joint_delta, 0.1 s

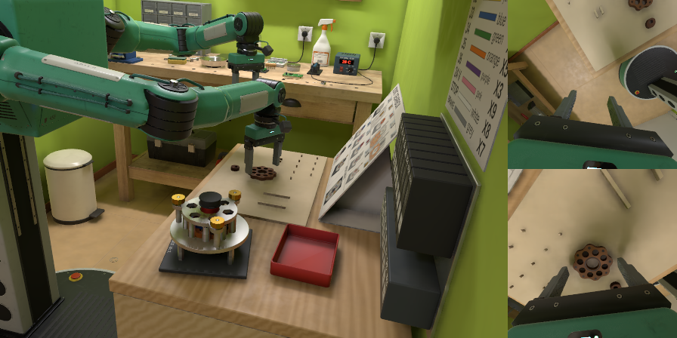R joints 78 -10 -90 62 -101 86 -72, 588 186 38, 0 0 -100, -59 -81 0, 94. L joints 53 74 -41 117 87 -106 -6, 470 429 184, 0 0 -100, -70 -71 0, 60. Torso joints 596. Camera 766 -878 503, -17 90 -41, 98 21 6

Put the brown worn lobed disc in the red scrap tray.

R494498496495497494496500
